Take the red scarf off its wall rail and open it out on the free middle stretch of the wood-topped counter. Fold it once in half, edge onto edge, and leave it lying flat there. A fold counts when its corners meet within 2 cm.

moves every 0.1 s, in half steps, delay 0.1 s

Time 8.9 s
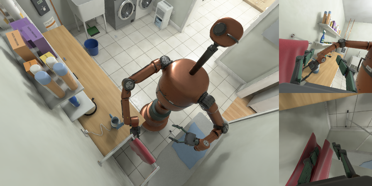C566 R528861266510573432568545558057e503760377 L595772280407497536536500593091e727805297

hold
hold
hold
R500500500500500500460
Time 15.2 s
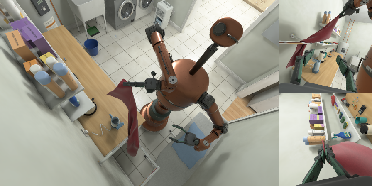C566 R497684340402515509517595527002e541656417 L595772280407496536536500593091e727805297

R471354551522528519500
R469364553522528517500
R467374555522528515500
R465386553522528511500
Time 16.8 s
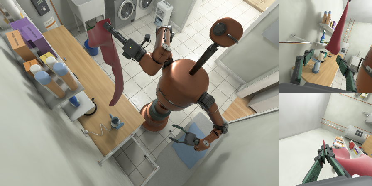C566 R475614374424484562529578556002e554651411 L595772280407497536536500593091e727805297

hold
hold
hold
hold
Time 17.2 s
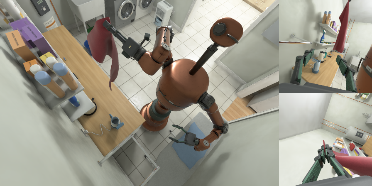C566 R475614374424483562529578556002e554651411 L595772280407497536536500593091e727805297

hold
hold
hold
hold
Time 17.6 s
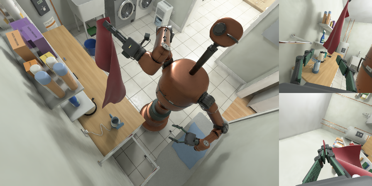C566 R475614374424483563529578556002e554651411 L595772280407497536536500593091e727805297

hold
hold
hold
hold
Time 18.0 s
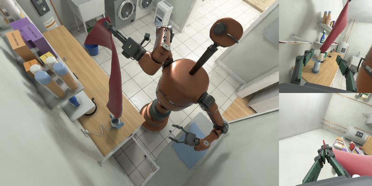C566 R475614374424483563529578556002e554651411 L595772280407497536536500593091e727805297

hold
hold
hold
hold
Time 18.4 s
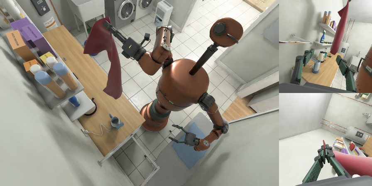C566 R475614374424483563529578556002e554651411 L595772280407497536536500593091e727805297

hold
hold
hold
hold
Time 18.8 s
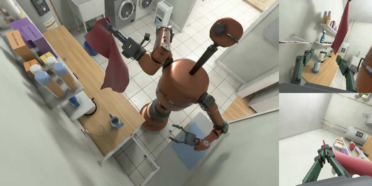C566 R475614374424483563529578556002e554651411 L595772280407497536536500593091e727805297

hold
hold
hold
hold
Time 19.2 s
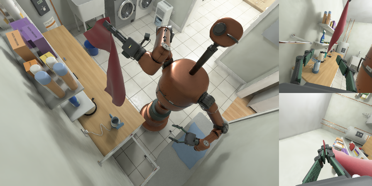C566 R475614374424483563529578556002e554651411 L595772280407497536536500593091e727805297

hold
hold
hold
hold
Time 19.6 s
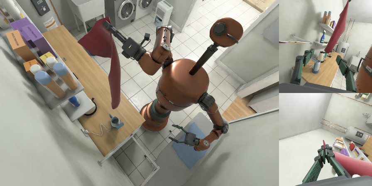C566 R475614374424483563529578556002e554651411 L595772280407497536536500593091e727805297

hold
hold
hold
hold
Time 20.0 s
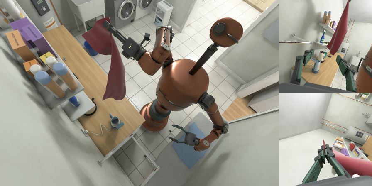C566 R475614374424483563529578556002e554651411 L595772280407497536536500593091e727805297

hold
hold
hold
hold
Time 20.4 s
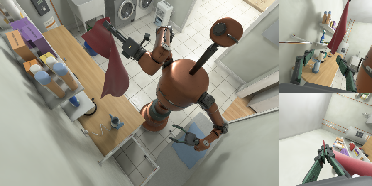C566 R475614374424483563529578556002e554651411 L595772280407497536536500593091e727805297

hold
hold
hold
hold
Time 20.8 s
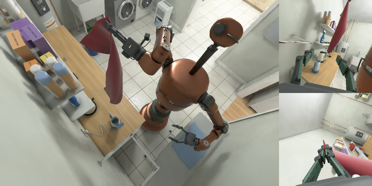C566 R475614374424483563529578556002e554651411 L595772280407497536536500593091e727805297

hold
hold
hold
hold
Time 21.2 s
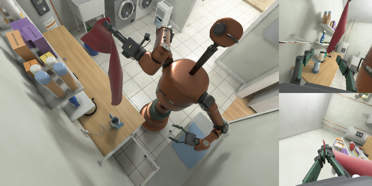C566 R475614374424483563529578556002e554651411 L595772280407497536536500593091e727805297

hold
hold
hold
hold
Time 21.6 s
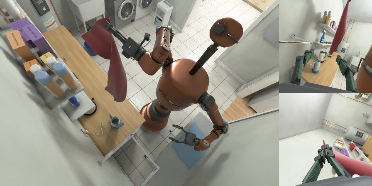C566 R475614374424483563529578556002e554651411 L595772280407497536536500593091e727805297

hold
hold
hold
hold
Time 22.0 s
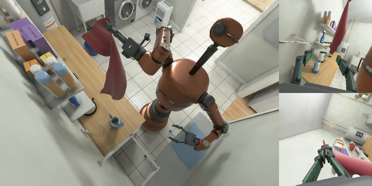C566 R475614374424483563529578556002e554651411 L595772280407497536536500593091e727805297

hold
hold
hold
hold
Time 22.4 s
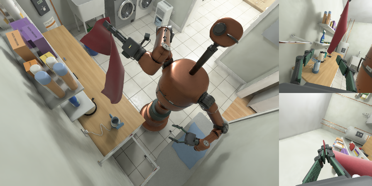C566 R475614374424483563529578556002e554651411 L595772280407497536536500593091e727805297

hold
hold
hold
hold
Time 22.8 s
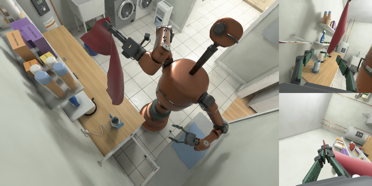C566 R475614374424483563529578556002e554651411 L595772280407497536536500593091e727805297

hold
hold
hold
hold
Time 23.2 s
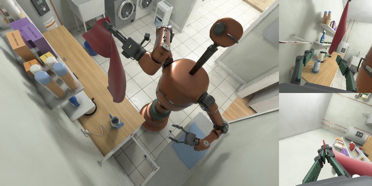C566 R475614374424483563529578556002e554651411 L595772280407497536536500593091e727805297

hold
hold
hold
hold
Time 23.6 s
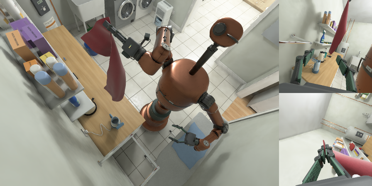C566 R475614374424483563529578556002e554651411 L595772280407497536536500593091e727805297

hold
hold
hold
hold
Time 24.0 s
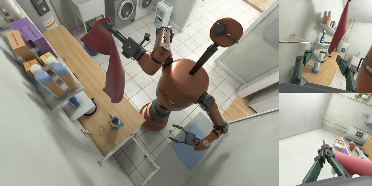C566 R475614374424483563529578556002e554651411 L595772280407497536536500593091e727805297

hold
hold
hold
hold
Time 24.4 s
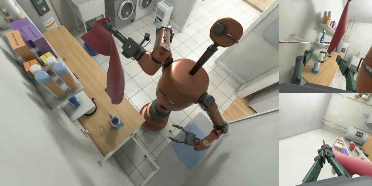C566 R475614374424483563529578556002e554651411 L595772280407497536536500593091e727805297

hold
hold
hold
hold
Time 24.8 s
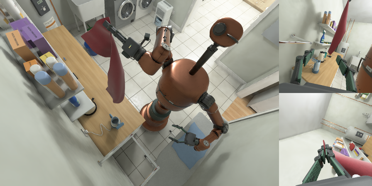C566 R475614374424483563529578556002e554651411 L595772280407497536536500593091e727805297

hold
hold
hold
hold
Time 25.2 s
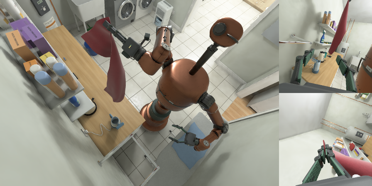C566 R475614374424483563529578556002e554651411 L595772280407497536536500593091e727805297

hold
hold
hold
hold
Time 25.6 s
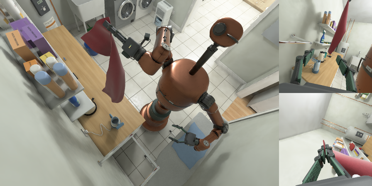C566 R475614374424483563529578556002e554651411 L595772280407497536536500593091e727805297

hold
hold
hold
hold
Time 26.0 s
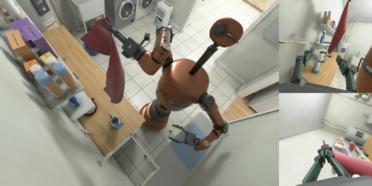C566 R475614374424483563529578556002e554651411 L595772280407497536536500593091e727805297

hold
hold
hold
hold
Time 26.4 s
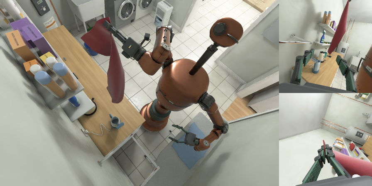C566 R475614374424483563529578556002e554651411 L595772280407497536536500593091e727805297

hold
hold
hold
hold
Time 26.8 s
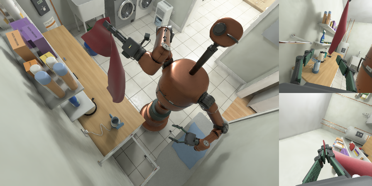C566 R475614374424483563529578556002e554651411 L595772280407497536536500593091e727805297

hold
hold
hold
hold
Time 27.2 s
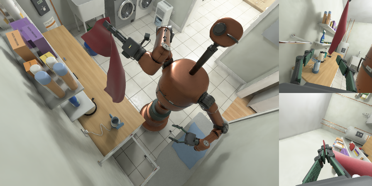C566 R475614374424483563529578556002e554651411 L595772280407497536536500593091e727805297

hold
hold
hold
hold
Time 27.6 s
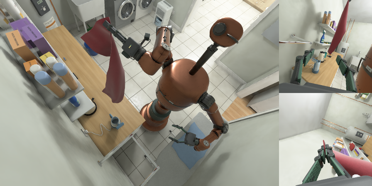C566 R475614374424483563529578556002e554651411 L595772280407497536536500593091e727805297

hold
hold
hold
hold
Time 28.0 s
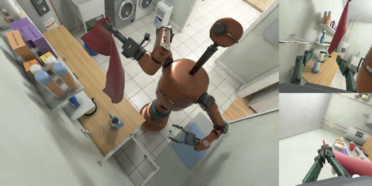C566 R475614374424483563529578556002e554651411 L595772280407497536536500593091e727805297

hold
hold
hold
hold
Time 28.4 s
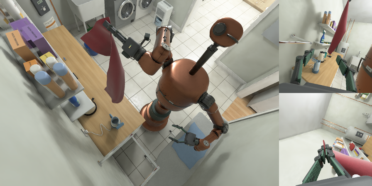C566 R475614374424483563529578556002e554651411 L595772280407497536536500593091e727805297

hold
hold
hold
hold
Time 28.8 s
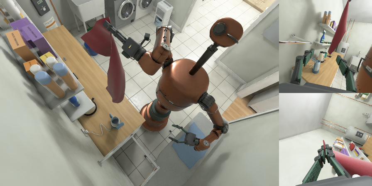C566 R475614374424483563529578556002e554651411 L595772280407497536536500593091e727805297

hold
R498500500502494502500 L492502510
R496498498504486502500 L481506522
R494498498508474504500e492492564 L469508535
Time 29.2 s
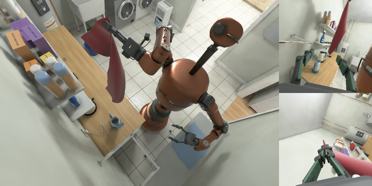C566 R474614374423482561527578557002e554651411 L594772281407497536536500593091e727805297

R492498496508466504500e482496586 L461512545500498500500
R492498496510460504500e469502599 L455514553
R492498494510458504500e459510603 L450514557500498502500
R494496492512456506500e453520603 L448516559
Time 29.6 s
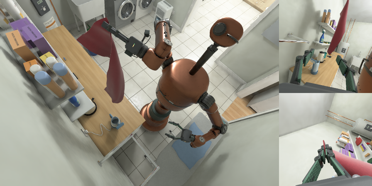C566 R473614373413478545514575565002e552651423 L588774288407496536536500593091e725807296

R494496490512456506500e447528599 L446516559
R494496492512456508500e443536595 L446516559500498500500
R492496492510458508500e442542590 L448516561
R492496494510458508500e440550586 L448516561
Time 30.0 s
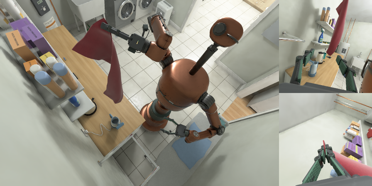C566 R472613371406472517492570571002e541656443 L577777299406495535535500594091e719810293

R492496492510456506500e440556582 L448516561
R494496492510456508500e442562578 L446518559
R494498492510456508500e442566575 L448518559500498500500
R494498492510456508500e446568569 L448518559
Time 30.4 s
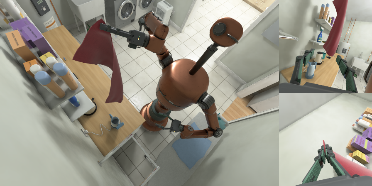C566 R471613370405469495474566570002e534663453 L569780308406495534534500594091e715811290

R494496492510456508500e448570565 L448516559
R494496492508456510500e454570561 L446516559
R494496492506456510500e464568559 L446516559500500500500e433492442
R494498492504456510500 L446516559e427524478
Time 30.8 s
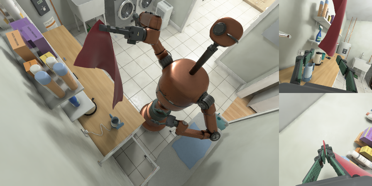C566 R470612368411465470455561565002e525674464 L561783318406495533533500594091e706811282

R496496492502456510500 L446516557500498500500e423566528
R498496492502454512500 L444516557e420596576
R496496492502454512500 L443516555e417610612
R494498492500454510500 L441514552500498498500e417602624
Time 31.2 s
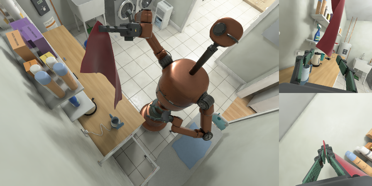C566 R469612366423461449437557552002e522683473 L552785328406494532532500595091e694819283

R494498492500454510500 L441514552500496500500e421582614
R496500490500454510500 L443512553e423568616
R496498490500456512500 L445510553500496500500e429554608
R498496492500460510500 L451508547
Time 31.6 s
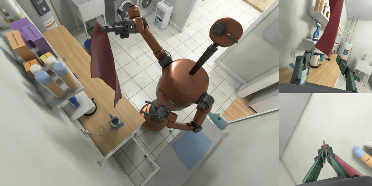C566 R469612365441458431423553535002e520691478 L541787337405493531531500595091e680834303

R498496496498468508500 L459508541
R498494498498472508500 L465506533500498500500
R496494496498476508500 L471506527
R496494496498480506500 L477504523
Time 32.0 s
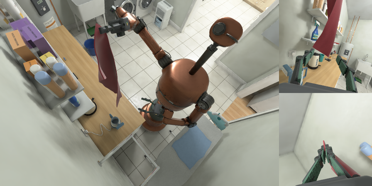C566 R469612364456457421415549520002e518696480 L534789344405493529529500596091e671840316

R494496498496482504500 L481502520
R498496494498484506500 L484502516
R504494488498484506500e457538469 L484502514500498500500
R504494490498484506500e449548461 L486502514
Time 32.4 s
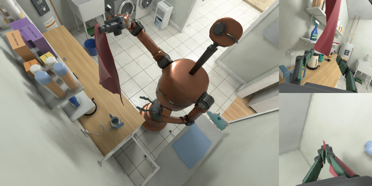C566 R468611363467455417412546510002e511702477 L530789348404493529529500596091e667841321

R502498494498484504500e439560450 L484504518e483506540
R500498500498482504500e434570436 L479504521e481508550
R492500508498484502500e440566436 L477504521
R490500510
